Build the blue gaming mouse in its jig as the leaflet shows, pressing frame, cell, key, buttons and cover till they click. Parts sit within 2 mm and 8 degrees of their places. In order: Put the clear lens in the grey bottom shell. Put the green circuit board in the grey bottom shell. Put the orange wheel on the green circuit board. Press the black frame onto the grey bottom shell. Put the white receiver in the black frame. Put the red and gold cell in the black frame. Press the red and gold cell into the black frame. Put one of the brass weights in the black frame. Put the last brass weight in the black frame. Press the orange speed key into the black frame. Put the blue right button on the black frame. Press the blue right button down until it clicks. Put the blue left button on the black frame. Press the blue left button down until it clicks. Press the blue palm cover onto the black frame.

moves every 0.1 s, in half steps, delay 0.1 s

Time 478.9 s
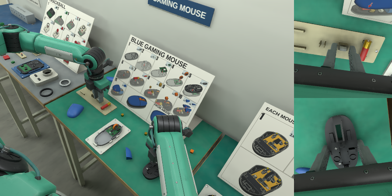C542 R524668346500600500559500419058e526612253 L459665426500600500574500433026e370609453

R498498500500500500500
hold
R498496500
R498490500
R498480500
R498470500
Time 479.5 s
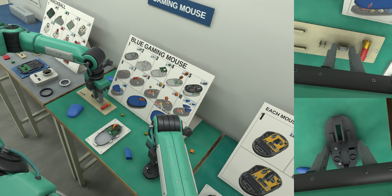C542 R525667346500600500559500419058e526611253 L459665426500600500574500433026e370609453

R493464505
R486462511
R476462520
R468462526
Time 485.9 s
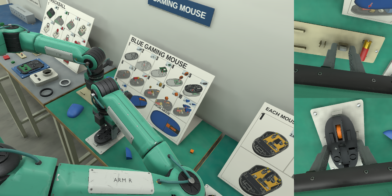C542 R476665379499600500575500434058e530624305 L459665426500600500574500433026e370609453

hold
hold
hold
R500500500
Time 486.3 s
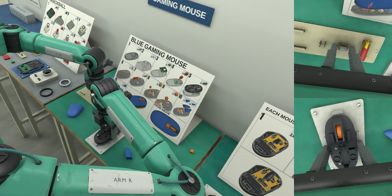C542 R476665379499600500575500434058e530624305 L459665426500600500574500433026e370609453

hold
R498502500
hold
R498504500
hold
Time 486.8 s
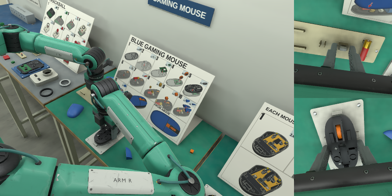C542 R476665379499600500575500434058e530625305 L459665426500600500574500433026e370609453

R500506500
R500508500
R500510500
hold
R500512500
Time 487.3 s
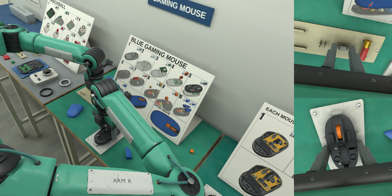C542 R476665379499600500575500434058e530625304 L459665426500600500574500433026e370609453

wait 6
R500506498
R500502498500500500515
R500500498500500500514
R500500498
L496496497
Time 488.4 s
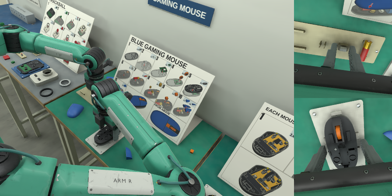C542 R477665379499600500575501434072e530625304 L459665426500600500574500433026e370609453

hold
hold
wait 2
R498490500
R498482500
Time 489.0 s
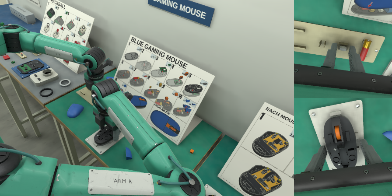C542 R477665378499600500575501434072e530625304 L459665426500600500574500433026e370609453

R498476500
R498472498500500500497
R508468491
R518470481500500498495
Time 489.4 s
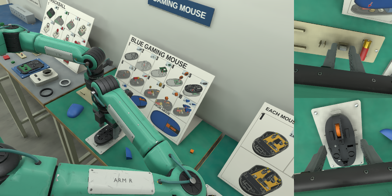C542 R477661378499600500575501434069e531623304 L459665426500600500574500433026e370609453

R532476472500502500500
R543482466500506500493
R559492461500510500500
R567502458500514498492
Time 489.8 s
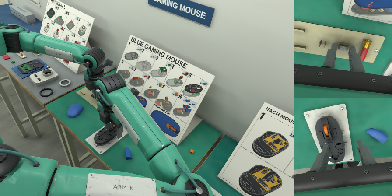C542 R483656373499600500574501432057e533619296 L459665426500600500574500433026e370609453

R574506455500516498500
R574508453498518500492
R574510453498516500500
R572512453500516498492
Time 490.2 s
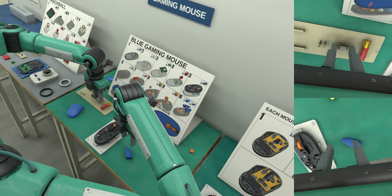C542 R499657364500600500566500424041e533613278 L459665426500600500574500433026e370609453

R570508453500516498500
R566506454500516500493
R563506459500516500500
R556506464500514498500
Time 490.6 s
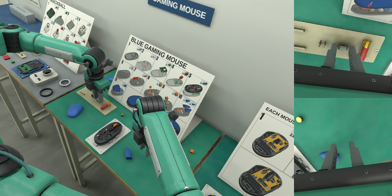C542 R514660354500600500556500417026e530607263 L459665426500600500574500433026e370609453

R542502474500510498500
R527498485500506498500
R514498492
R503498496500502500497
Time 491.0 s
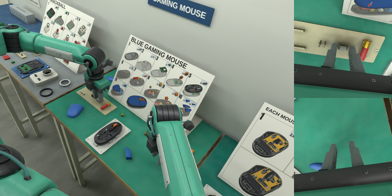C542 R524661349500600500550500413026e528604255 L459665426500600500574500433026e370609453

hold
hold
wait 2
L496498499
L494498499500500500497
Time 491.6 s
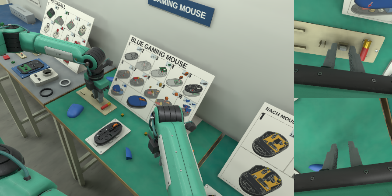C542 R525661348500600500549500413023e528603255 L459665426500600500574500433026e370609453

hold
L498498500500500500497
L498498500
L498498500500500498497
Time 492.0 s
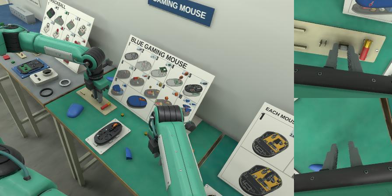C542 R525661348500600500549500413023e528603255 L459665426500600500574500433020e370609453

hold
L498498500500500500497
hold
L498498500500500500497
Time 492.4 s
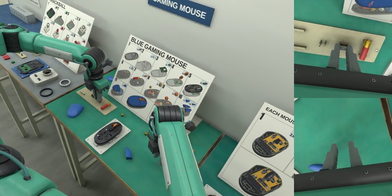C542 R525661348500600500549500413023e528603255 L459664426500600500574500433014e370609453

hold
L496498499500500500497
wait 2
L496494499
L496490499
L496486499
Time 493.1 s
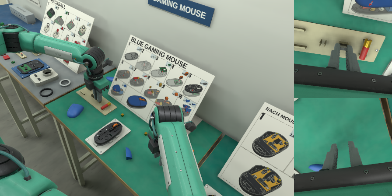C542 R525661348500600500549500413023e528603255 L459664426500600500574500433013e370609453

L496480499
L499474496
L502470490
L507466483
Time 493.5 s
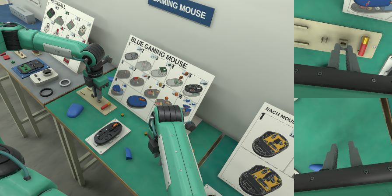C542 R524661348500600500549500413023e528603255 L459660425500600500574500433013e370607454

L511464476
L517474454
L521488433e543508478
L523496423e550510473
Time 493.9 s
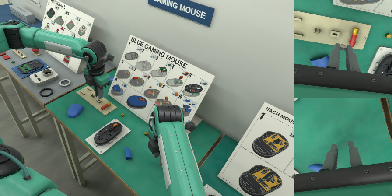C542 R525661348500600500549500413023e528603255 L462654418500600500574500433013e374604452

L524498421
L524498419
L524496419
L522494417
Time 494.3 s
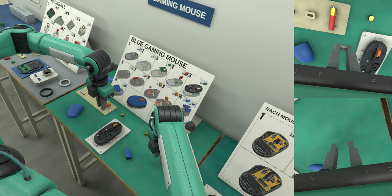C542 R525661348500600500549500413023e528604255 L468654401500600501574501433013e385605446

L520494416
L520494418498498498500
L523496423
L524502439
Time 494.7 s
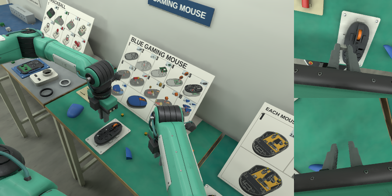C542 R525661348500600500549500413023e528604255 L473653384500600500575500434013e395605439

L523510458
L518514469
L513514474
L505512485
